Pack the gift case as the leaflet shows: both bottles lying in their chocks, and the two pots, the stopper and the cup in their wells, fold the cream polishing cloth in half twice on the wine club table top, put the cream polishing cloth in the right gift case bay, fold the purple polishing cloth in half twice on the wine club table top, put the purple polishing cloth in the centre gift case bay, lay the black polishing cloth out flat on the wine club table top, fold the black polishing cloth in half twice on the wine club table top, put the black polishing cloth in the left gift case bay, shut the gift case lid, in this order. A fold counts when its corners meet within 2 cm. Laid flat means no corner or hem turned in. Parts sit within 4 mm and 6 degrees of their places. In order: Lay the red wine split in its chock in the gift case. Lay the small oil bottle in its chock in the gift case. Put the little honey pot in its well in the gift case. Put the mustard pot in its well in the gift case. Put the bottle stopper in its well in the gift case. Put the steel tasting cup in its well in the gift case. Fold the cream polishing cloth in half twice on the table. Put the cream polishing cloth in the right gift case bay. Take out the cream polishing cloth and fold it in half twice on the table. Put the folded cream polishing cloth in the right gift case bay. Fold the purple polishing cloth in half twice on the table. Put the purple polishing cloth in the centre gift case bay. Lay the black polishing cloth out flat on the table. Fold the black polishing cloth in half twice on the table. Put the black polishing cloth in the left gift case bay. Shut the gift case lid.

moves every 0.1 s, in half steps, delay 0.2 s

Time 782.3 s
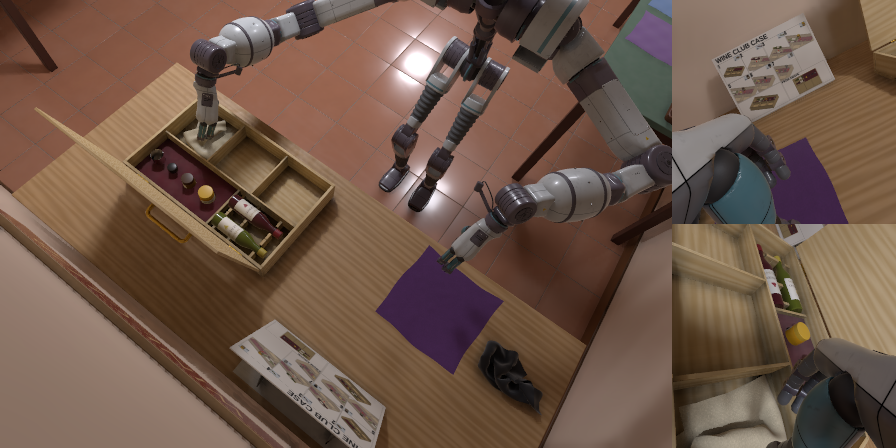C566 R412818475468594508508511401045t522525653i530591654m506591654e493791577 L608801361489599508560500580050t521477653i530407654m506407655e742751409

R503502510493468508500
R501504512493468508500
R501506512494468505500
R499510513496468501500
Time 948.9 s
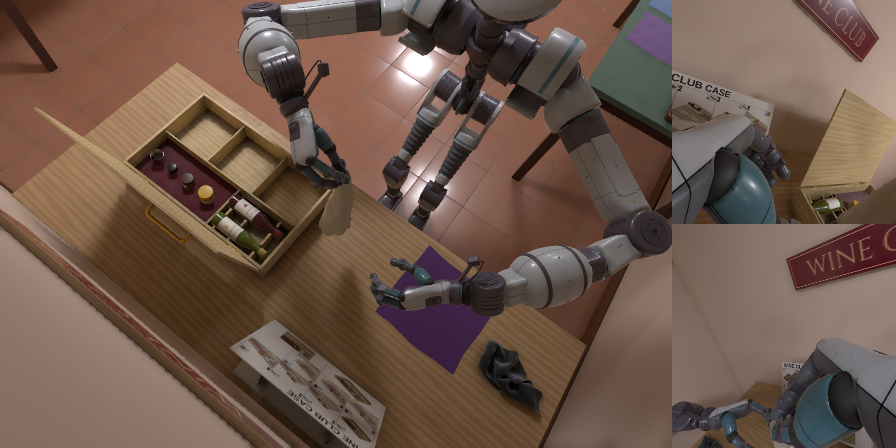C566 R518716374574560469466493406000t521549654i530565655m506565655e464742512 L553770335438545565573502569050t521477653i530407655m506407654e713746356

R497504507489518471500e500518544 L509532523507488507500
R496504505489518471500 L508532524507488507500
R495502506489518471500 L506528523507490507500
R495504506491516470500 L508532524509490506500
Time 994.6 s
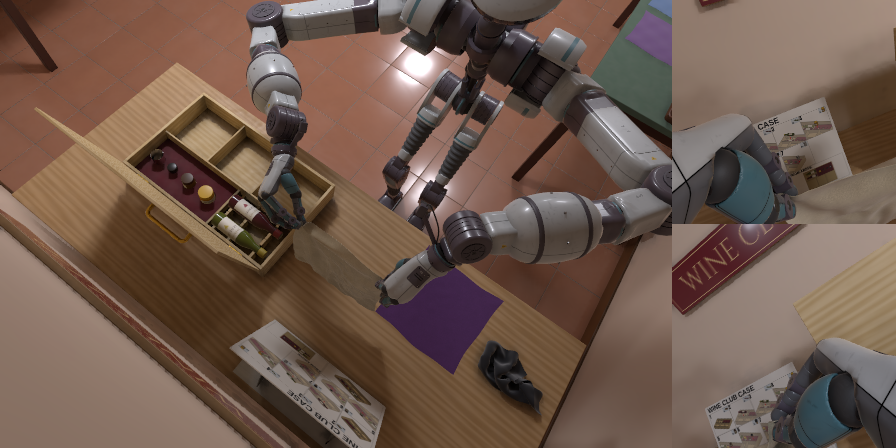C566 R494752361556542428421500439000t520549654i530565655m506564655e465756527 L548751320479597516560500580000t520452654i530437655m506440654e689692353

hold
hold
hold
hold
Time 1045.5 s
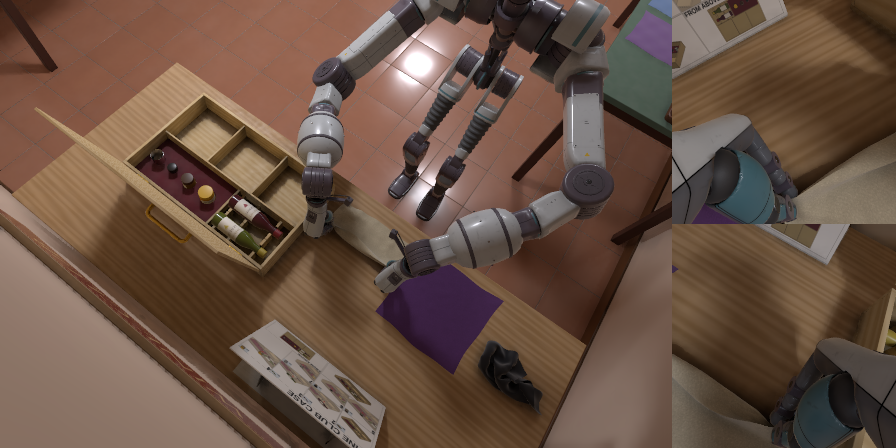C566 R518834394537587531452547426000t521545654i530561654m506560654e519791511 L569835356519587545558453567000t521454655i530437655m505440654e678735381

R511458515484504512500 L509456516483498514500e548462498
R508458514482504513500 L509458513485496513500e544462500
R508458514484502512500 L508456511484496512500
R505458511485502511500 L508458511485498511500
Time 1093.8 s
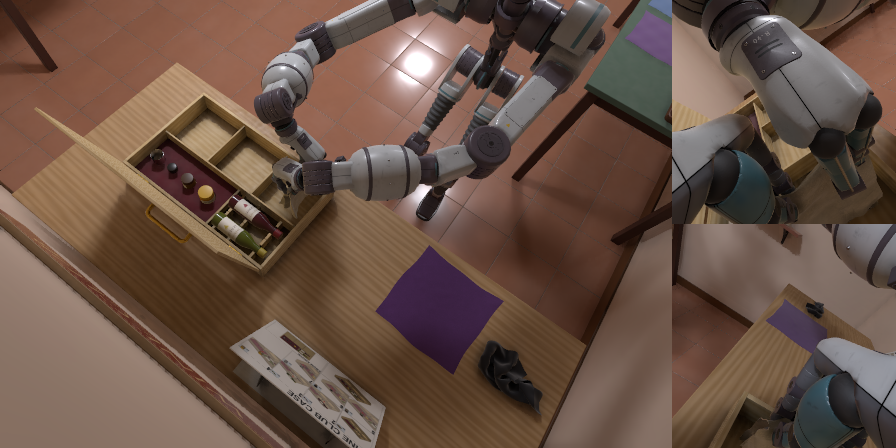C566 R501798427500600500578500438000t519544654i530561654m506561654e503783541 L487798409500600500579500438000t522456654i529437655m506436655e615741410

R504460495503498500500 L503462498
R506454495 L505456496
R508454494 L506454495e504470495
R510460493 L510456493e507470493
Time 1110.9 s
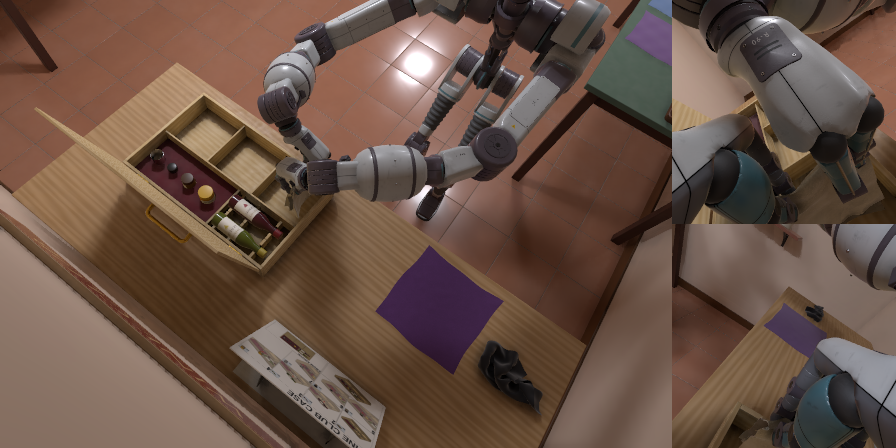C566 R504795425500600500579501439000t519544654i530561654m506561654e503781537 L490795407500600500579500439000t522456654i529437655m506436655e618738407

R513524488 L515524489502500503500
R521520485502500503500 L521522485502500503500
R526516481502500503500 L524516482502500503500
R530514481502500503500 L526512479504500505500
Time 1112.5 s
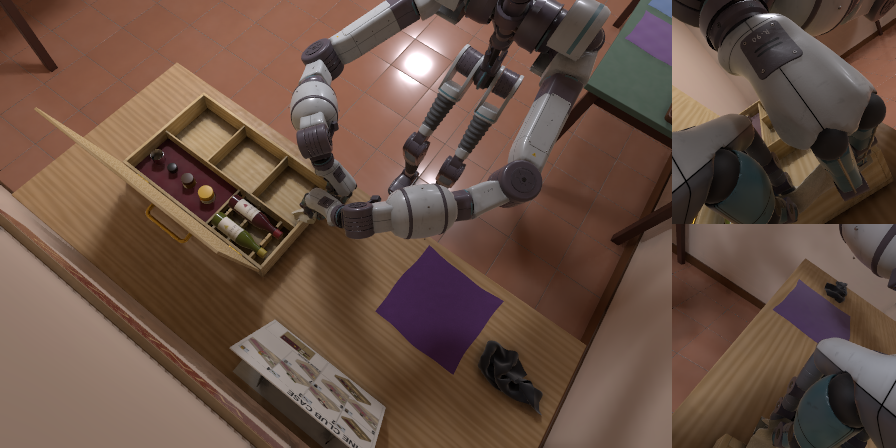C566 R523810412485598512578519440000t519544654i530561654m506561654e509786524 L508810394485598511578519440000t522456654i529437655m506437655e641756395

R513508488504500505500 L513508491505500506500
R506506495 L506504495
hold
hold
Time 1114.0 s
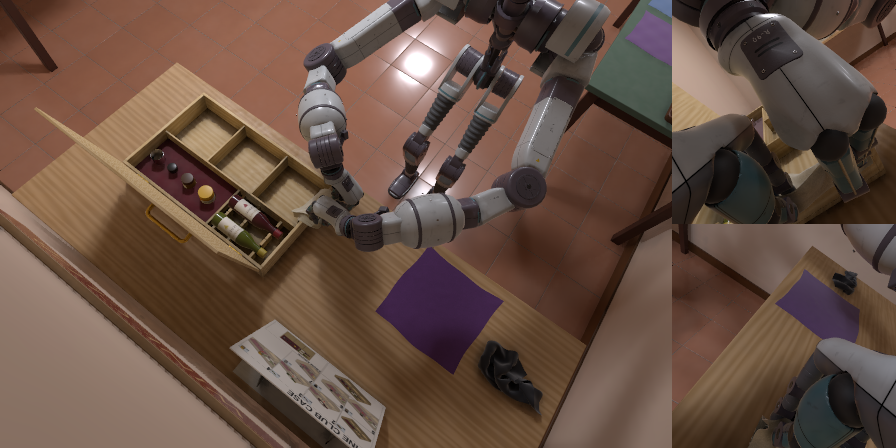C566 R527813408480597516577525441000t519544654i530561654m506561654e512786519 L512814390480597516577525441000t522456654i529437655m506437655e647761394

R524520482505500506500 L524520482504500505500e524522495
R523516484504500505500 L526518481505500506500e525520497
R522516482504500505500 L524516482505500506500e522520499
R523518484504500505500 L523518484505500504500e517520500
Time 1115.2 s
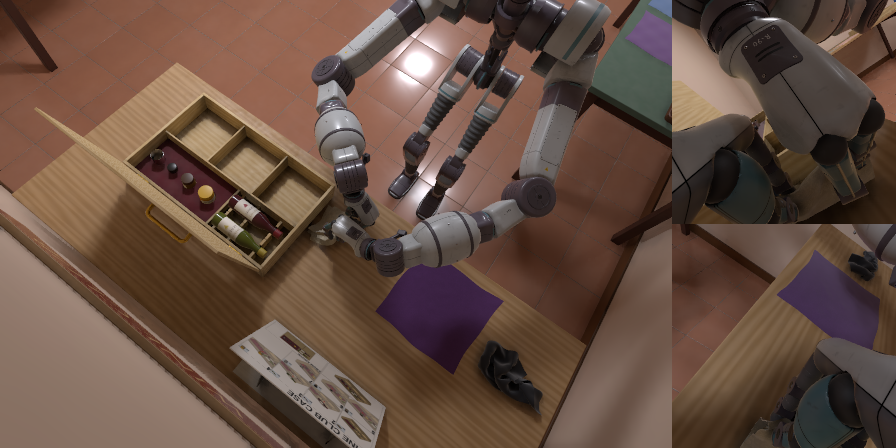C566 R539824399471593522574536443000t519544654i530561654m506561654e519787507 L525823381472593522574536443000t522456654i529437655m506437655e659770393

R518514487 L518514487
R521514488 L517514490
R519514489498500497500 L519514489499500498500
R519514489 L519512486498500497500
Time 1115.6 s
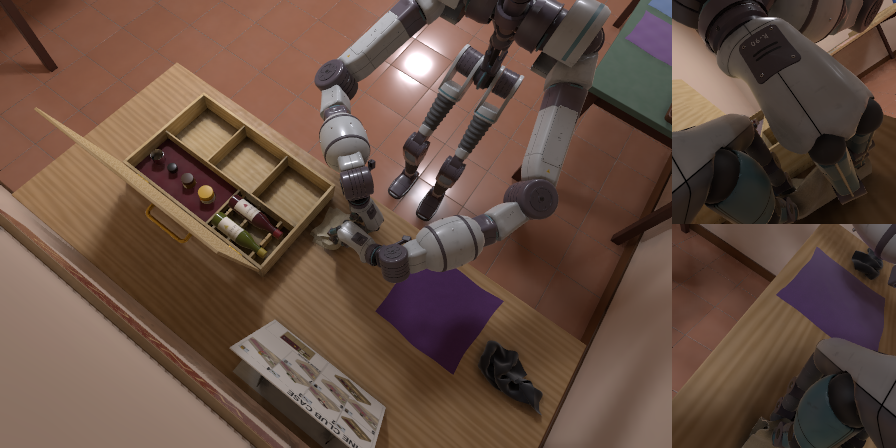C566 R543827396471593523573537443000t519544654i530561654m506561654e521788504 L529827379471593523574537443000t522456654i529437655m506437655e662773393

R519514489495500496500 L519512486496500495500
R521512488495500496500 L519514486496500495500
R521512488496500495500 L521514488496500495500
R522512489498500497500 L522514489e514494492
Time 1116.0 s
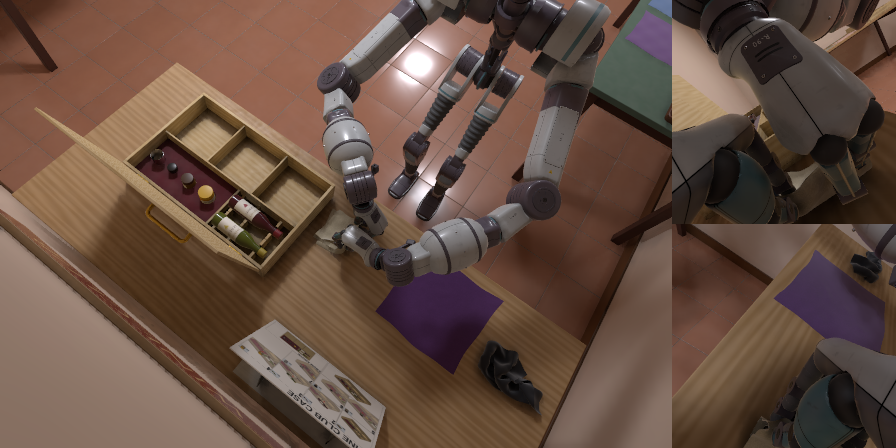C566 R547830394473594521574534442000t519544654i530561654m506561654e524790503 L533830376473594521574534442000t522456654i529437655m506437655e664773393

R522512489498500497500 L520512490496502495500e514492492
R520510490496500495500 L520510490496500495500e511494495
R519508489495500494500 L520508490496500495500e512496496
R519508489494500495500 L522506489496500495500
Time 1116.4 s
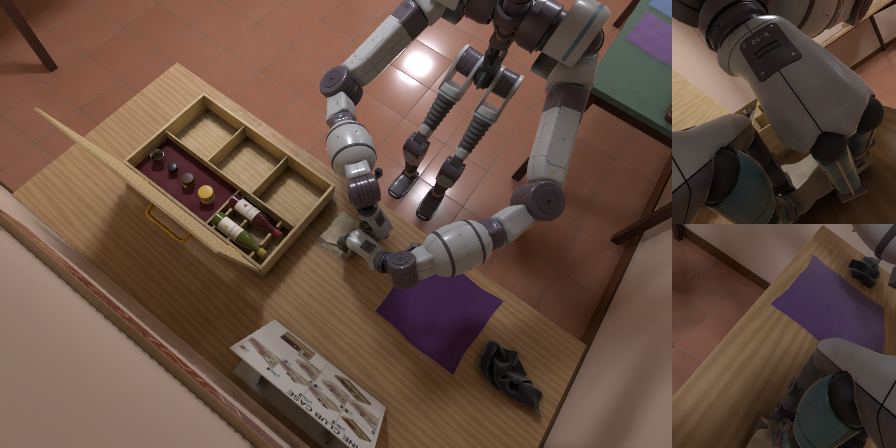C566 R551833391475595519575531442000t519544654i530561654m506561654e526792501 L537833374476595519575530441000t522456654i529437655m506436655e666773392

R522510489496500495500 L520510490495500494500
R520508490496500495500 L517508490496500495500
R516504491 L515506489498500497500
R511506495498500497500 L511506495498500497500
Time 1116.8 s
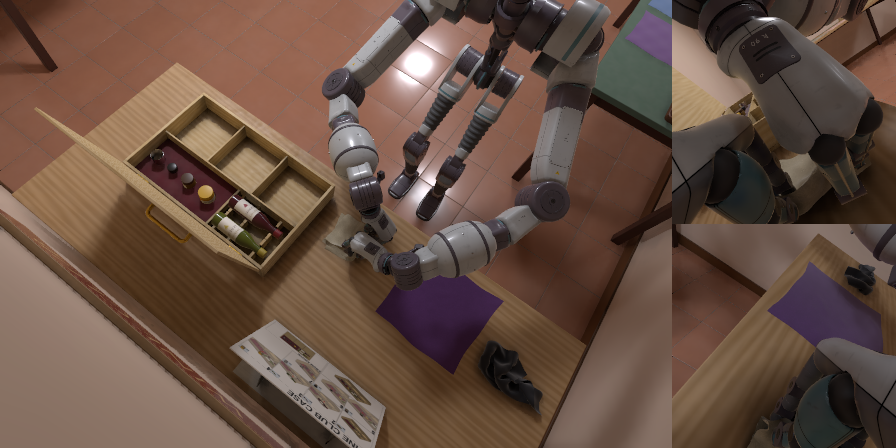C566 R556834389479596516576527441000t519544654i530561654m506561654e528794501 L541834372480597516576526441000t522456654i529437655m506436655e669772391

L505502496
hold
hold
hold
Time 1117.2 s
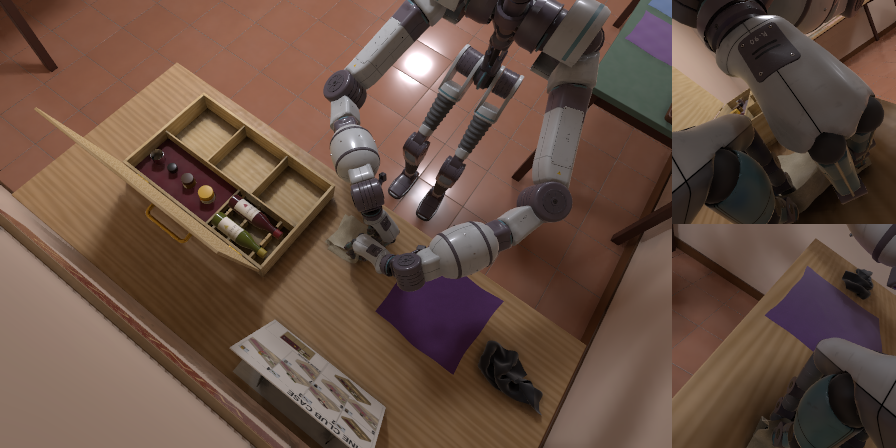C566 R558835388481597515577524440000t519544654i530561654m506561654e529795500 L543835370481597515577524440000t522456654i529437655m506436655e670771390

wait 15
R497490502 L498488501
R495478504498500497500 L497474502498500497500
R492464503495500496500 L492460503496500495500
R494460505495500494500 L491454504496500495500e493466490
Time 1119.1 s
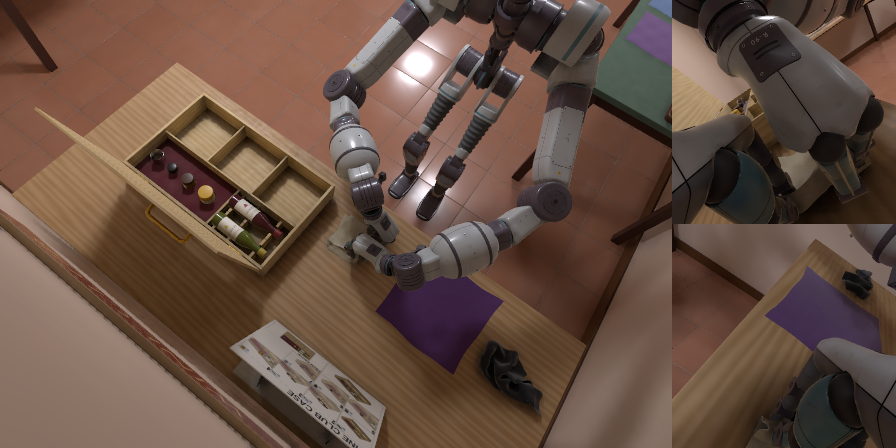C566 R557834388481597515577524440000t519544654i530561654m506561654e529795501 L543834370481597515577524441000t522456654i529437655m506436655e670771390

R492456506495500494500 L489456505496500495500e493464490
R492454503496500495500 L490454503495500494500
R492456503496500495500 L491456504495502494500
R490452503495500494500 L491450501496502495500
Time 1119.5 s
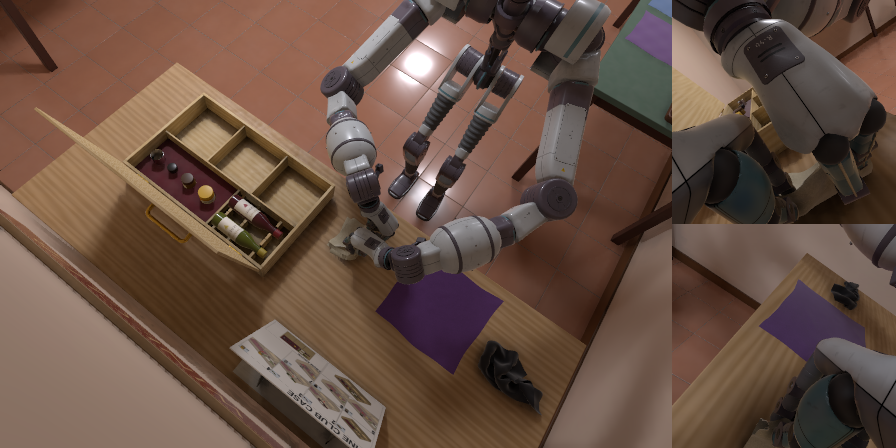C566 R556825389485598511577519440000t519544654i530561654m506561654e527794502 L541825371485598512578519440000t522456654i529437655m506436655e670765388

R488446504495500494500 L491446501495500494500
R487440499495500494500 L490442500495500494500
R486432498495500494500 L490434500495500494500e486450491
R486432498494500492500 L489430495494500492500
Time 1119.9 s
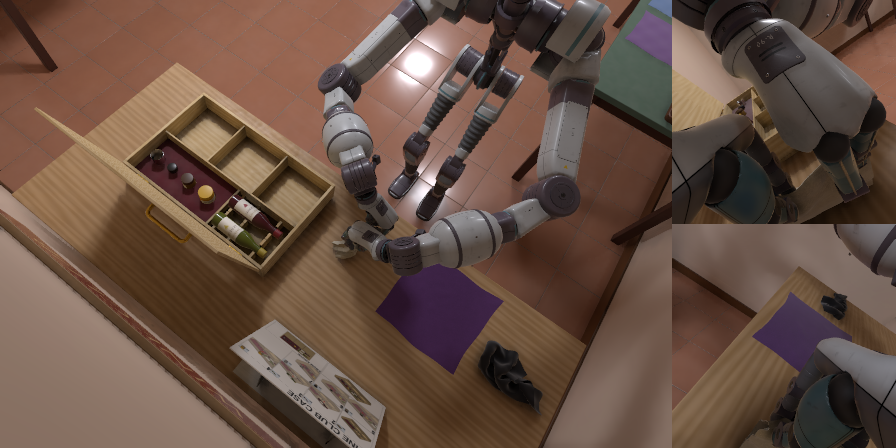C566 R554815389489599508578514439000t519544654i530561654m506561654e524791503 L540814371489599509578514439000t522456654i529437655m506436655e668759387

R488428497494500492500 L485426493494500492500
R485428493494500492500 L483428493494500492500
R487430492494500492500 L485432493494500492500
R487432492495500494500e487470489 L485432493494500492500e474448501
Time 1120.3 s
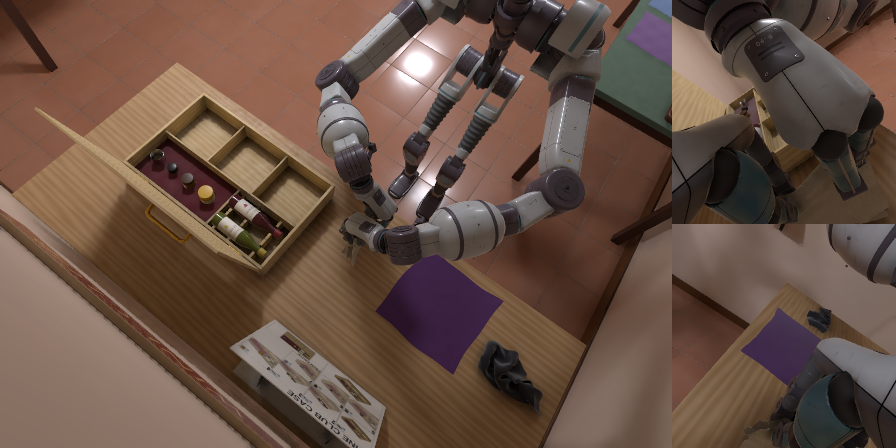C566 R551800388494600504579507439000t519544654i530561654m506561654e522787502 L537800370495600505579507439000t522456654i529437655m506436655e664749385

R485432493496500495500e486466488 L487432492495500494500e474450501
R485434493498500497500e489466485 L487432492496500495500e475454503
R486438491e494466482 L486436491e476462505
R486440488e496462478 L485438486e474464509
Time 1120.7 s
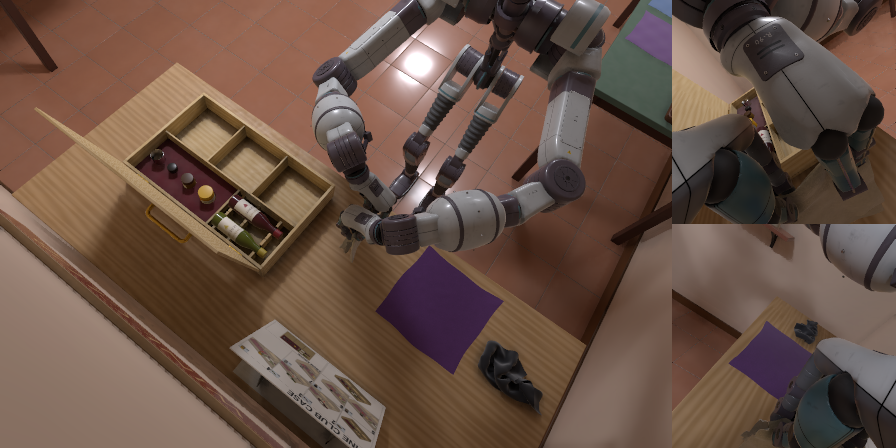C566 R549786387499600500579501439000t519544654i530561654m506561654e519781500 L535786369499600501579501438000t522456654i529437655m506436655e658739386

R482440486 L483438487e473466510
R481440484 L483438487e471466511
R481440484 L483438487e471466511
R485438486 L483440487e469466512
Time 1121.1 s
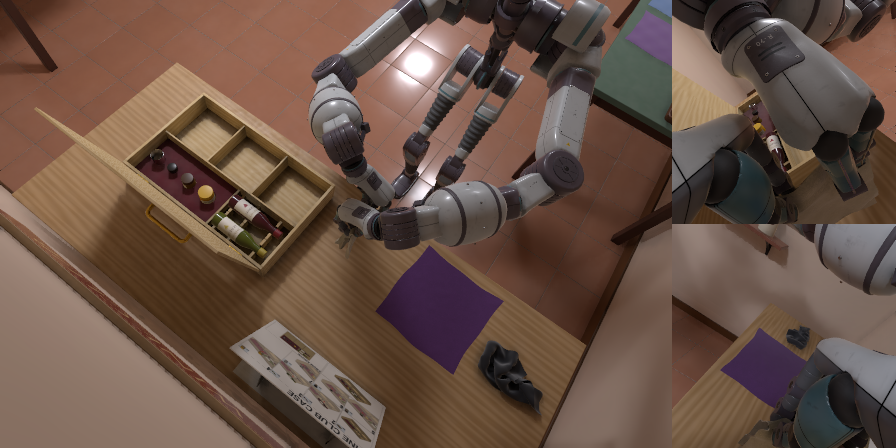C566 R545774384499600500579501439000t519544654i530561654m506561654e519773495 L532773366500600501579501439000t522456654i529437655m506436655e653731387

R488438487 L487440485e469466515
R489436485 L485438486e466462517
R488436487 L485436486e465460520
R486444491 L485444489e464464521
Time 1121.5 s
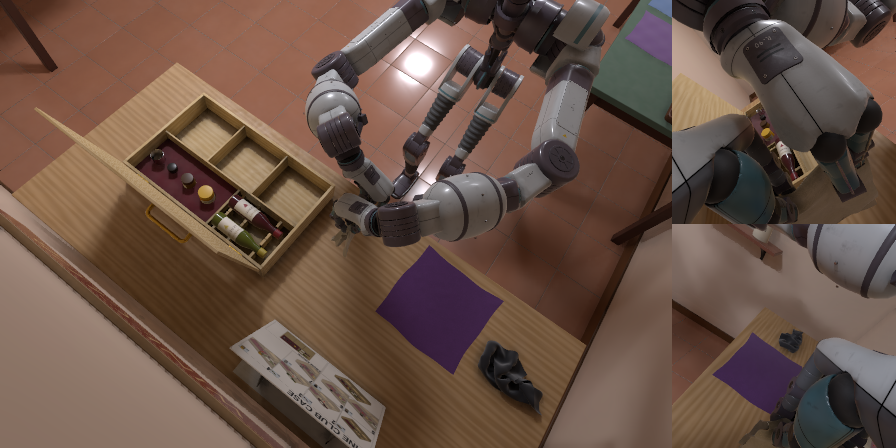C566 R542761381499600500579501439000t519544654i530561654m506561654e518765490 L529760363500600501579501438000t522456654i529437655m506436655e647725390

R487454492 L487454489
R491468494 L491468494
R498486497 L495486496
hold
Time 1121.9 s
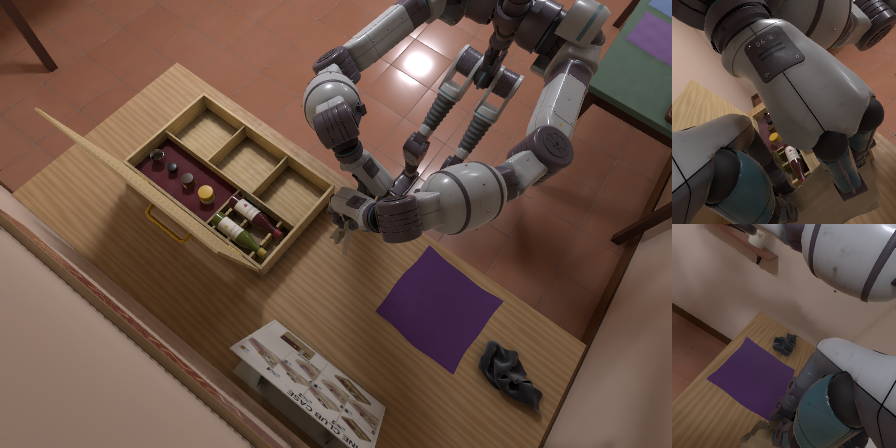C566 R540750379499600500579501439000t519544654i530561654m506561654e519755486 L526750361500600501579501438000t522456654i529437655m506436655e639717394

hold
hold
hold
hold
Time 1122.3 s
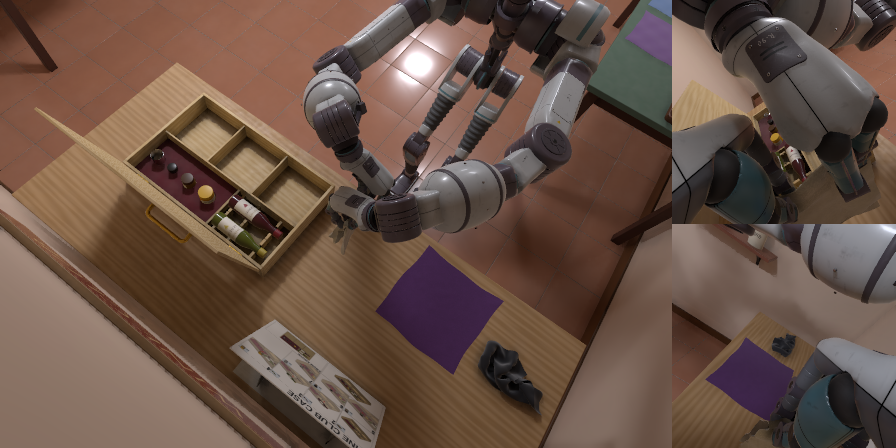C566 R540749379499600500579501439000t519544654i530561654m506561654e519754485 L525749361500600501579500439000t522456654i529437655m506436655e638716395

hold
hold
hold
hold
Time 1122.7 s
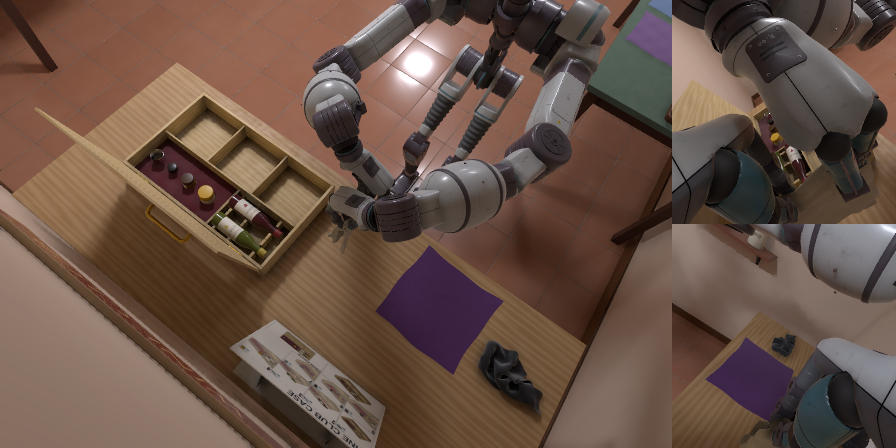C566 R540749379499600500579501439000t519544654i530561654m506561654e519754485 L525748361500600501579500439000t522456654i529437655m506436655e638716395

hold
hold
hold
hold
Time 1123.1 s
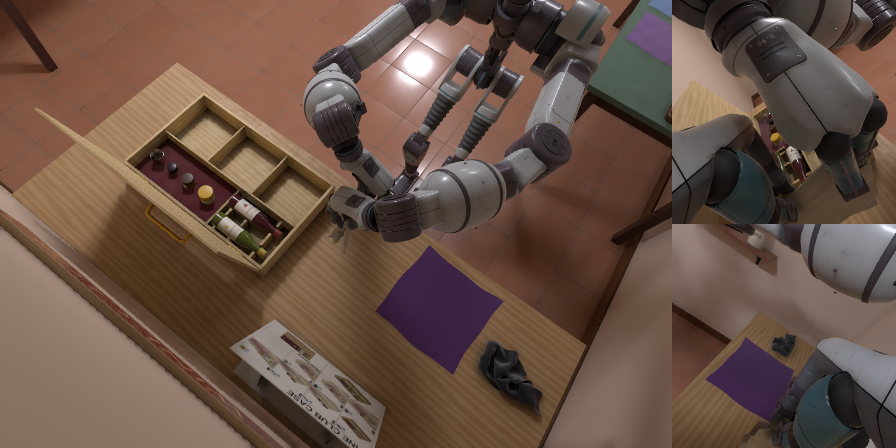C566 R540749379499600500579501439000t519544654i530561654m506561654e519754485 L525749361500600501579500439000t522456654i529437655m506436655e638716395

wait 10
Lt501483494i500510496m500504497
Lt500489497i500502499m500499499
Lt500496499i500494500m500494500
Lt500498499i500489501m500493500
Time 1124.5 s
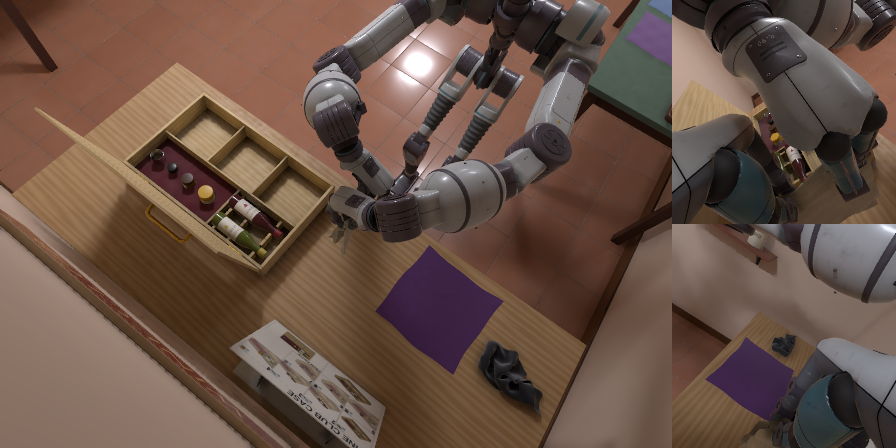C566 R540749379499600500579501439000t519544654i530561654m506561654e519754485 L525749361500600501579500439000t522457654i529437655m506437655e638716395

Lt500498499i501487501m500494500
Li501493499
Li500499499m500499500
Lt500501500i500503499
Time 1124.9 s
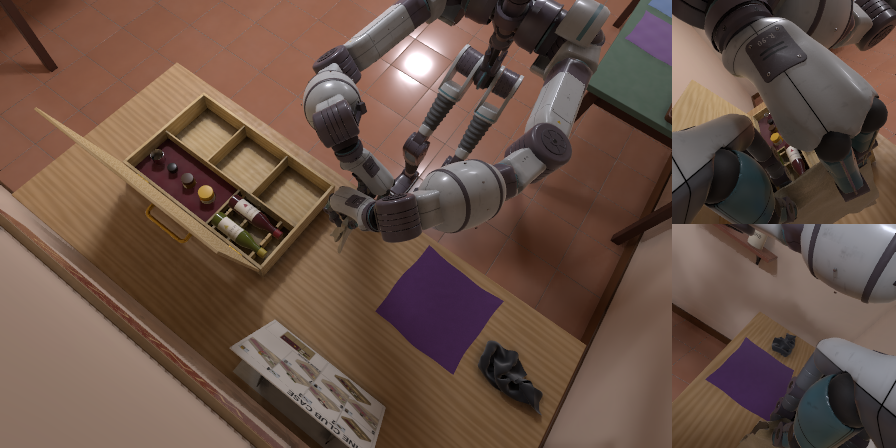C566 R540749379499600500579501439000t519544654i530561654m506561654e519754485 L525749361500600501579500439006t522455653i530428655m506429654e638716395

Lt500504500i500499500m500497500
Lt500505500i500498500
L499498498
Lt500501500i499500500m501500500
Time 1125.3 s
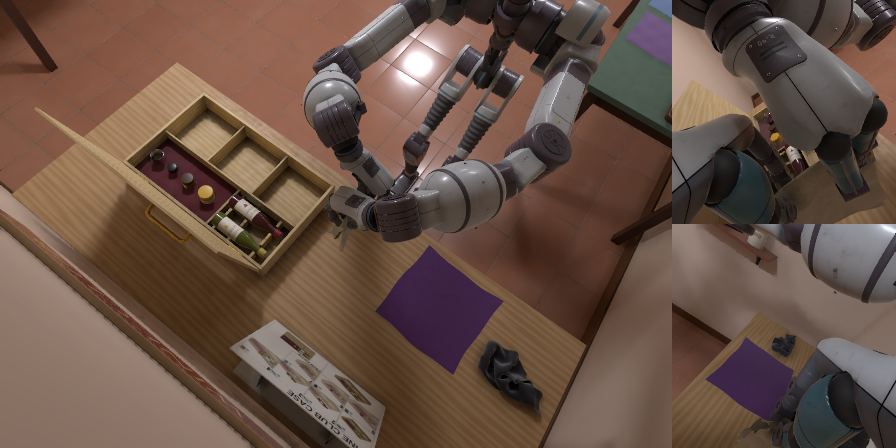C566 R540749379499600500579501439000t519544654i530561654m506561654e519754485 L525749361500600501579500439008t522455653i530427655m506428655e638716395

Lt500503500i500497500m500497500
R501500502 L502500499t500502500i500498500m500498500
R502500503499502498500 L502498496t500503500i500497500m500496500
R503502508 L504496495502498499500t500502500i500498500m500498500
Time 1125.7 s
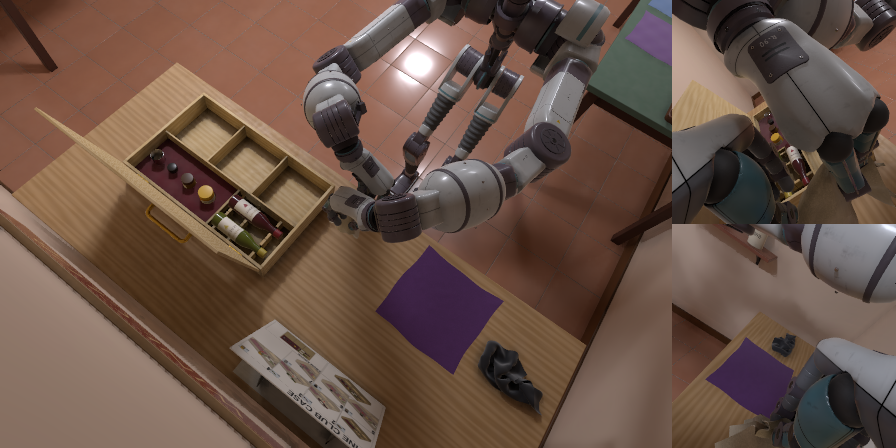C566 R540749379499600500579501439000t519544654i530561654m506561654e519754485 L525748361500600501579500439014t521459653i529425655m506425655e637716395

R505502511500504500500 L503494493503496498500t500503500i500497500m500497500
R509502516502504499500 L503492490505496496500t500501500i500498500m500499500
R510502517502504499500 L505490489506496495500t500503500i500497500m500497500
R507504517499504498500 L506490488506496495500t500504500i500496500m500496500
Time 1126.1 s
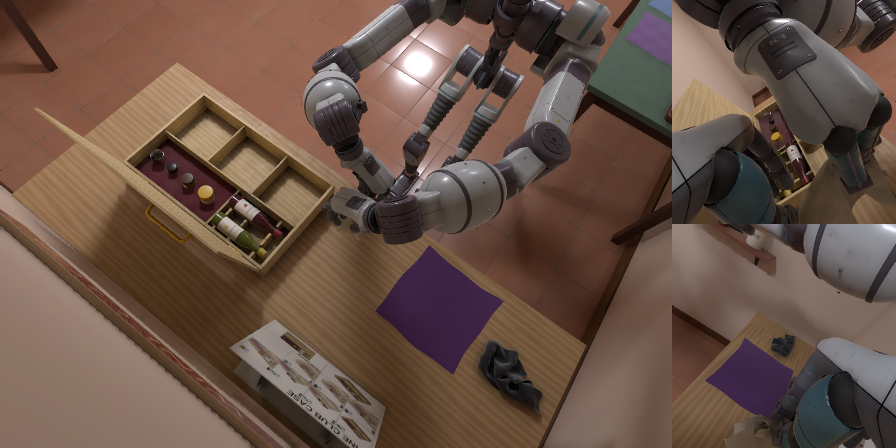C566 R540750380500600500578500437000t519544654i530561654m506561654e518756486 L526748359501600502580500440020t521462653i530422655m506421655e637715395

R505502514499508498500 L509492486508494494500
R504500512502510499500 L513496483511490495500
R503498508502512499500 L516502484514484495500
R500498503500512500500 L520508483515482494500
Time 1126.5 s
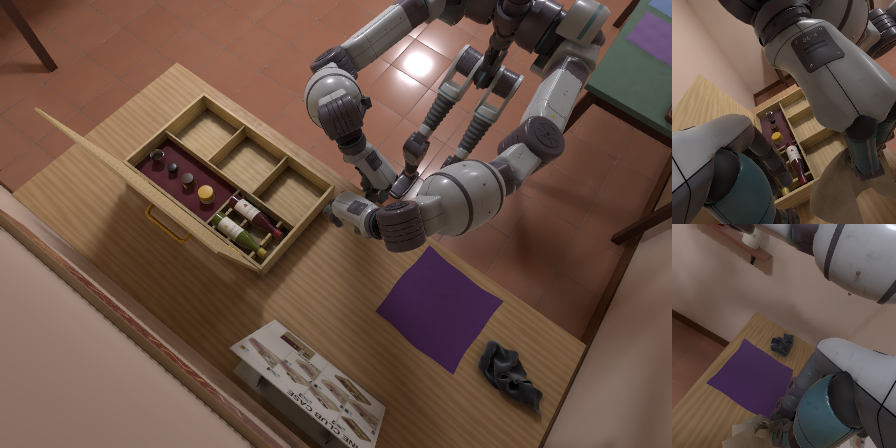C566 R542750383501600499575499434000t519544654i530561654m506561654e517759489 L527746357504600507582501442028t521466653i530418655m506417655e632713398

R500498500500514500500 L524512482518480494500
R500496500500514500500 L523514484519480496500
R498498501500512500500 L518512487515484497500
R500498500
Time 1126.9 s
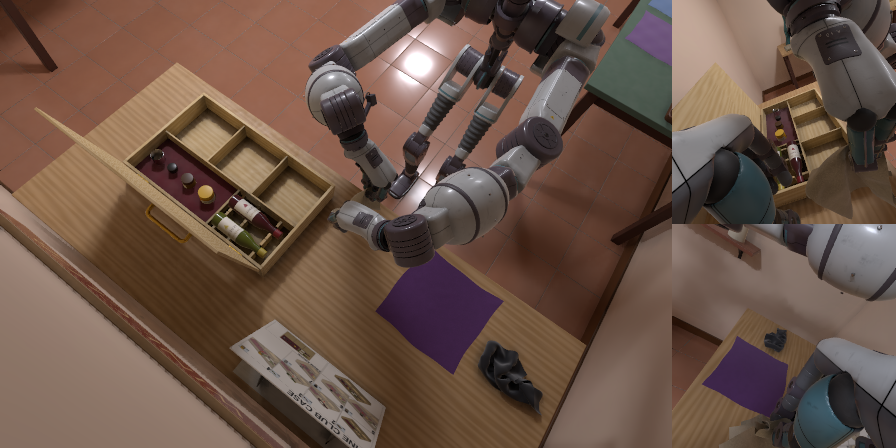C566 R542749385501600500569500428000t519544654i530561654m506561654e516760491 L531746354506598519588504453030t521467653i530417655m506417655e633715397

hold
hold
hold
hold
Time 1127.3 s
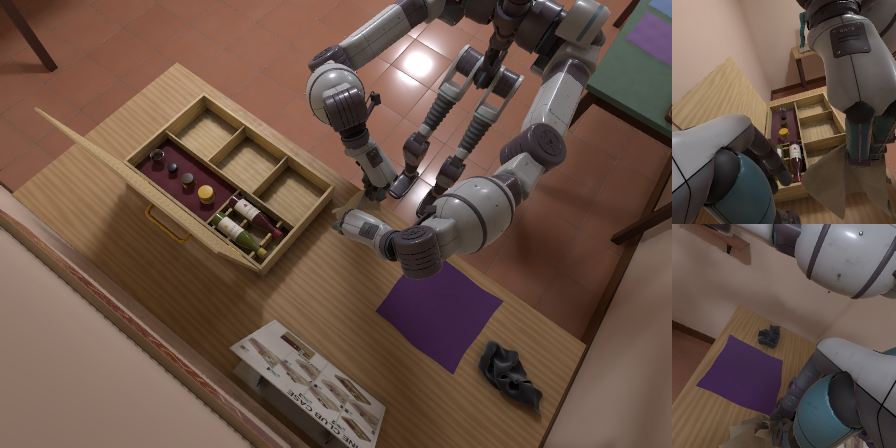C566 R542749384501600500565500424000t519544654i530561654m506561654e515760492 L534748353506596526591505460030t521467653i530417655m506417655e635717396

hold
hold
hold
hold
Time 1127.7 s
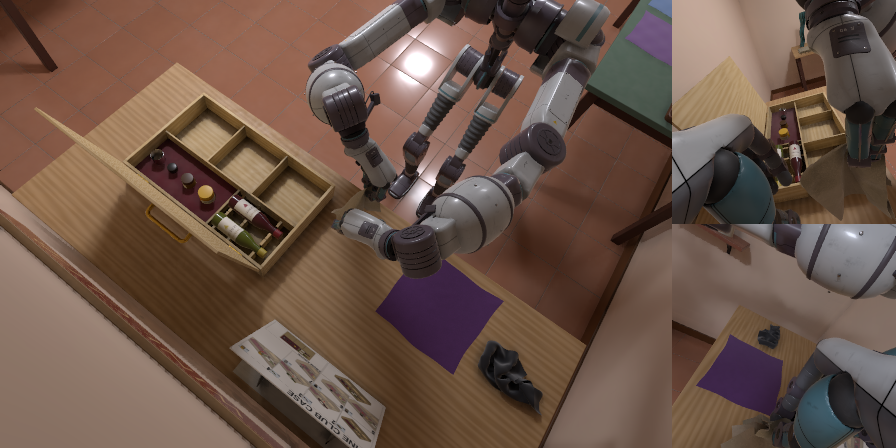C566 R542749384501600500565500424000t519544654i530561654m506561654e515760492 L533748353506596526591505459030t521467653i530417655m506417655e635717396

hold
hold
hold
hold
hold
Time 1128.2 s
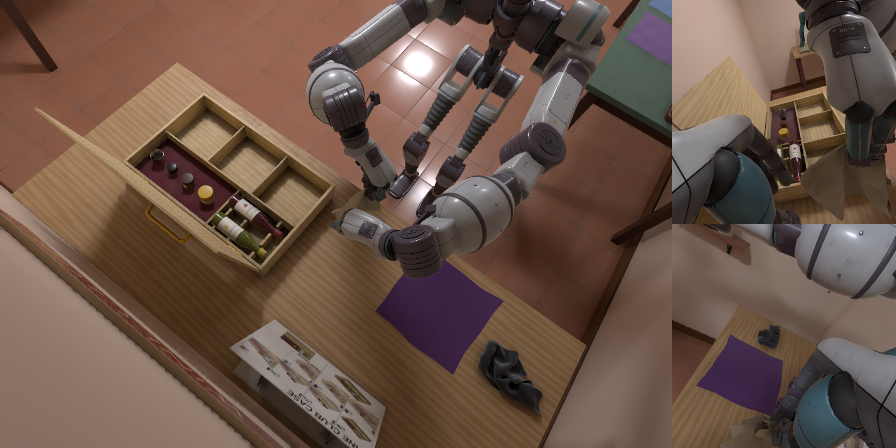C566 R542749385501600500565500424000t519544654i530561654m506561654e515760492 L533748353506597526591505459030t521467653i530417655m506417655e635717396

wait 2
R497498500500504497500 L505504496504496499500
R497498500502510496500 L509506491510492497500
R494498499504514492500 L517510486515486497500
R494496499506516491500 L518510484516482496500
R493496497506518491500 L523512481518480497500
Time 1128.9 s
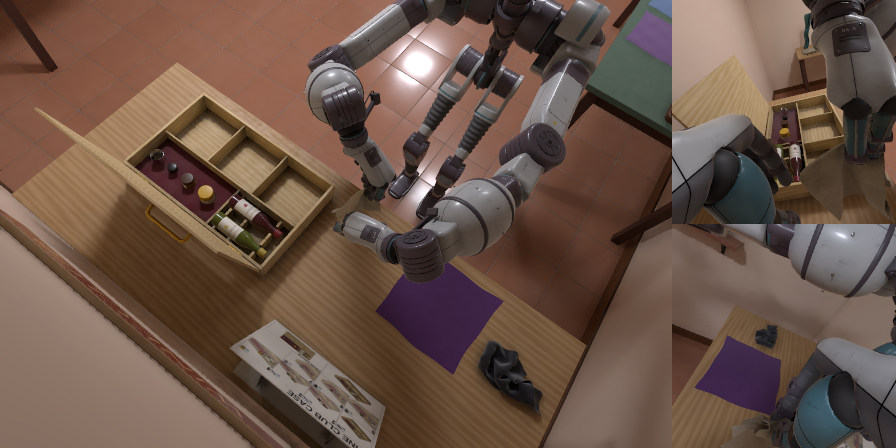C566 R542749385503600501562499422000t519544654i530561654m506561654e515760492 L535749352506595530593506463030t521467653i530417655m506417655e635718396

R496494498504518492500 L522510482518482497500
R494494499503518490500 L523512484519482496500
R494494499505518489500 L521512488518482494500
R492496499505518489500 L521514485518482494500e531514485
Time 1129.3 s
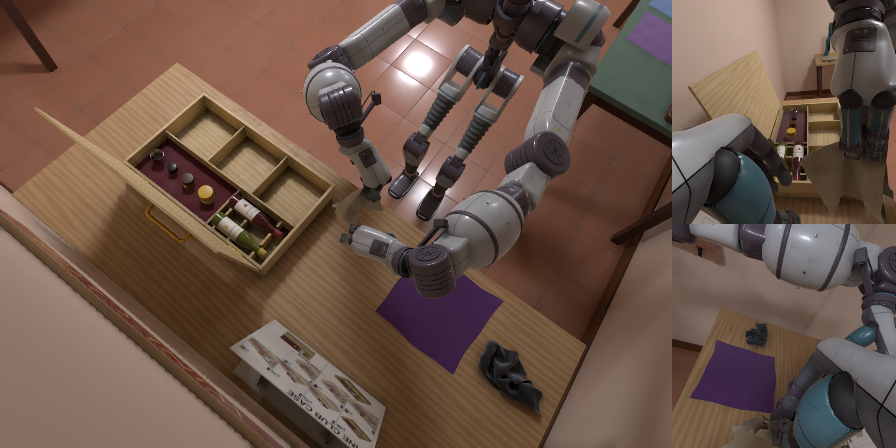C566 R541748384510599504552498414000t519544654i530561654m506561654e515761493 L539751349504591542597507477030t521467653i530417655m506417655e640721393

R493496497506518491500 L520510483518482497500e529512486
R494496499506518491500 L522512482518480497500e532516487
R494494499504518492500 L523510484518480497500e537520486
R494498499504518492500 L524516485519482496500e536524484
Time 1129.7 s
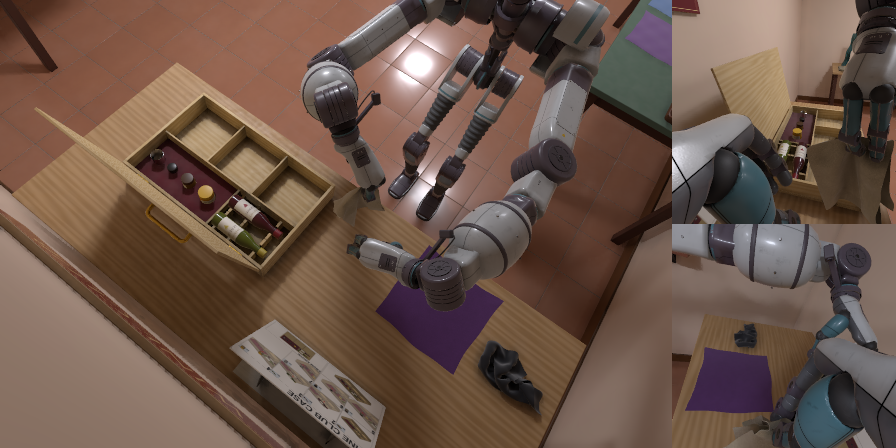C566 R540747384518598506540498408000t519544654i530561654m506561654e515762493 L543753347500584554599506490030t521467653i530417655m506417655e645724390

R493498497505518489500 L523518484519482496500e537526483
R493496497505518489500 L521516485518482494500e541524485
R493492497503518490500 L521512488518480497500e548522485
R496496501503518490500 L521518495517480500500e557530484
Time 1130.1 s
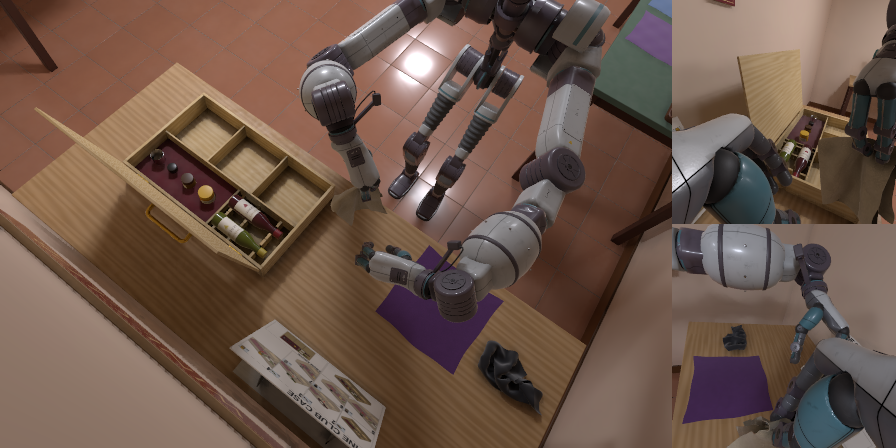C566 R539746384526596506528499404000t519544654i530561654m506561654e514762494 L547756344495576564600503504030t521467653i530417655m506417655e652729387

R494496502502518489500 L522520499517482503500e566538482
R491498501499516486500 L521524505517482507500e574548483
R489496498498516484500 L517526507519480509500e581552486
R489492498497518485500 L517522510518480512500e582548490
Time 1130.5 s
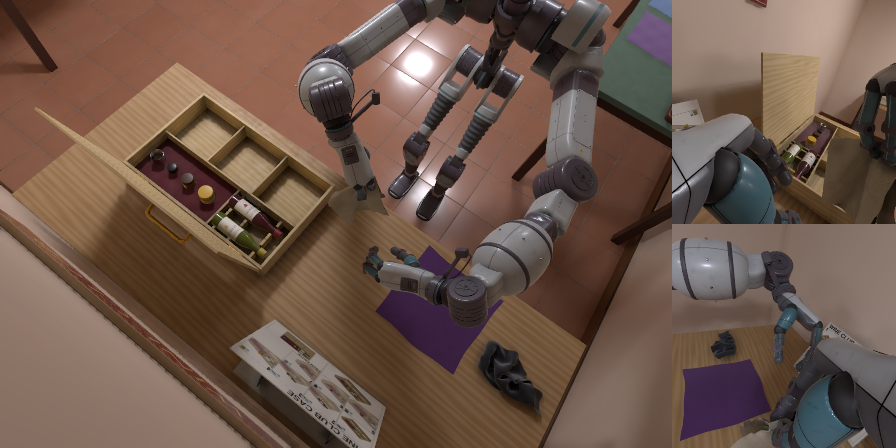C566 R538745384533594504515499401000t519544654i530561654m506561654e514763496 L551759343486568572598501518030t521467653i530417655m506417655e663734384

R491498501499518486500 L519530513518480512500e580552494
R491496504497518485500 L521528515518480512500e579552497
R492494503497516485500 L521526515517480510500
R493498500498516484500 L521530515517482510500
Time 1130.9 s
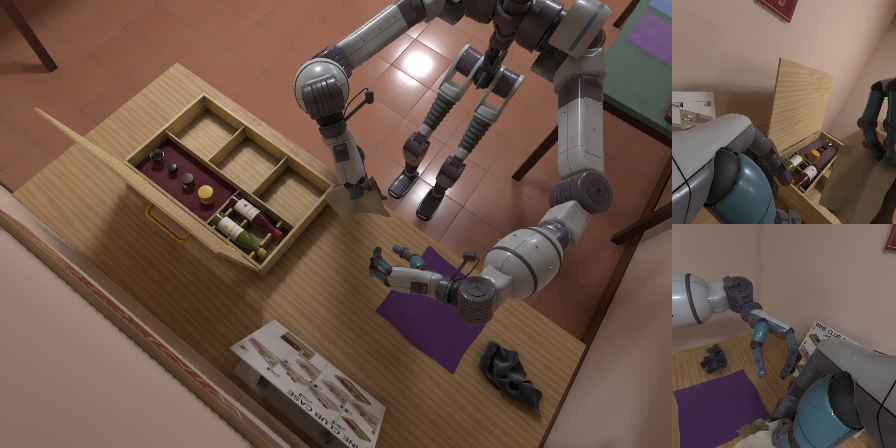C566 R536744383544590498503497400000t519544654i530561654m506561654e514767499 L554764346471557577595505532030t521467653i530417655m506417655e679744382

R493494500498516484500 L519528513518482512500
R493496500497518485500 L517530513518480512500
R493498500497518485500 L516530516518480512500
R494496502497518485500 L517528517517480510500
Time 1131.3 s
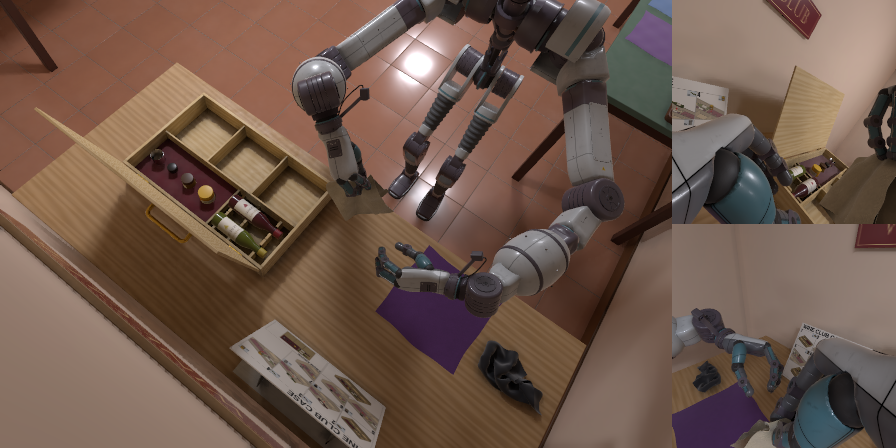C566 R535743383553585491490495401000t519544654i530560654m506561654e514771501 L557769349457546578589507545030t521467653i530417655m506417655e694754383

R491498501498518484500 L517528517517482510500
R491498501498516484500 L517528517518482512500
R491496501497516485500 L517528517518482512500e549556524
R491498501498518487500 L518530514517480510500e547558528
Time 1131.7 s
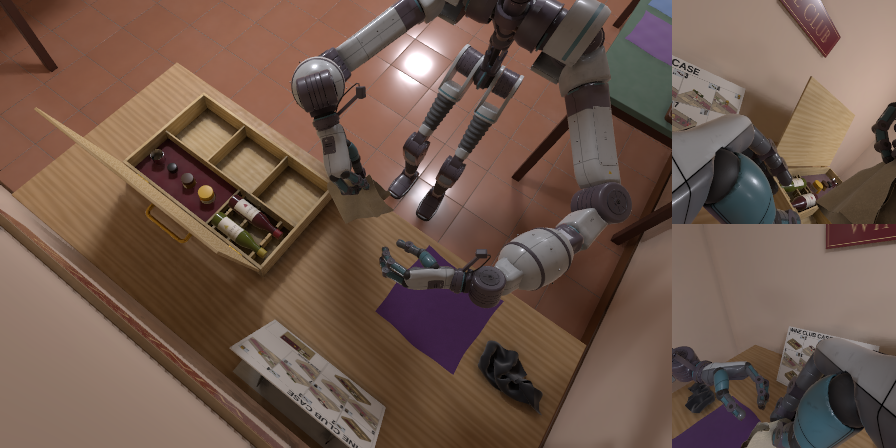C566 R534742383560578482477495403000t519544654i530560654m506561654e514776504 L560774352444533576582507557030t521467653i530417655m506417655e707763386

R491498501499518486500 L516528516517480510500e544558530
R494492502497516485500 L517526517518480512500e539558534
R494498502497516485500 L516530518518482512500e537558535
R494498502497518485500 L516530516518482512500e534558537
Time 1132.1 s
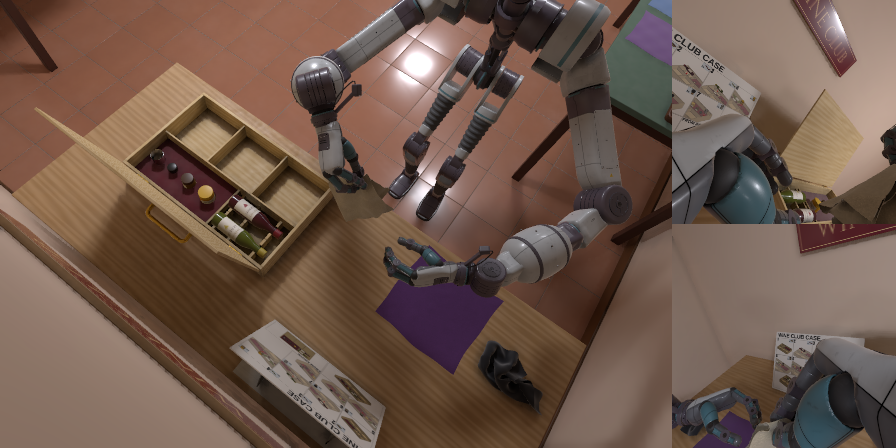C566 R532740383565571473465497406000t519544654i530560654m506561654e514780507 L563779355432520570572505569030t521467653i530417655m506417655e716773391

R494498502498516484500 L516528516517482510500e530558538
R496498501499512488500 L514522512513486508500e523546532
R497498500500508493500 L507514510509490506500
R500496500499506496500 L504506505
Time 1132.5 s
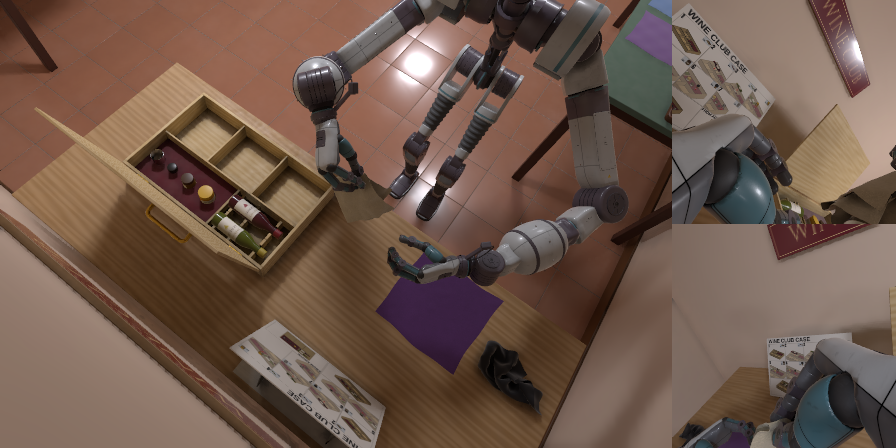C566 R531740383569563465454500411000t519544654i530560654m506561654e515785509 L566784358422507562562501578030t521467653i530417655m506417655e724785398

R500502500
L500502500
hold
hold
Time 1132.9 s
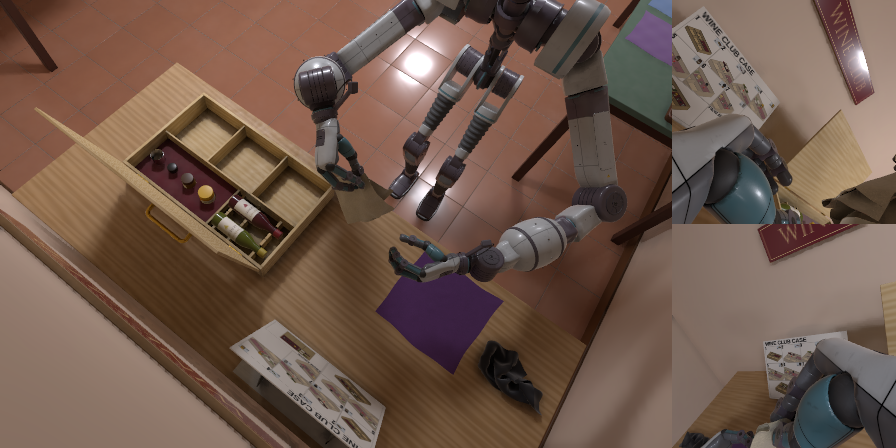C566 R531739383569561462451501413000t519544654i530560654m506561654e516786510 L567785359420504560560500580030t521467653i530417655m506417655e726788401

hold
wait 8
L498500501
L489504505501500502500
L480508510502500503500
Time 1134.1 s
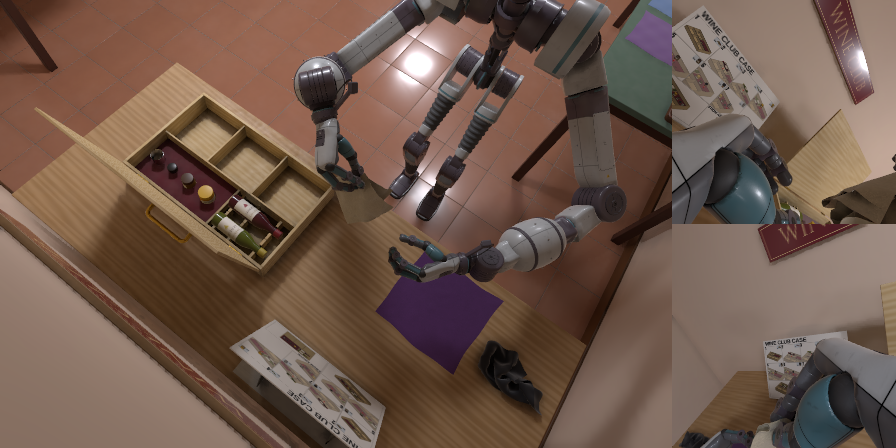C566 R531739383569562462451501413000t519544654i530560654m506561654e516786510 L567785359420504560560500580030t521467653i530417655m506417655e726789401

L467512516502500503500
L460512519502500503500
L459516522505500504500
L459518522505500504500
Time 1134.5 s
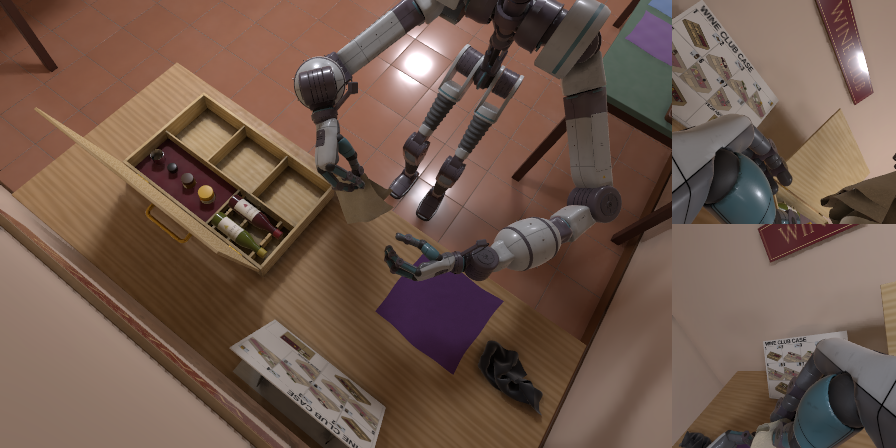C566 R531739383569562462451501413000t519544654i530560654m506561654e516786510 L563786360420502560560500580030t521467653i530417655m506417655e723791402

L459518522504500505500
L459514522
L468512518502498503500
L480506510e486506501
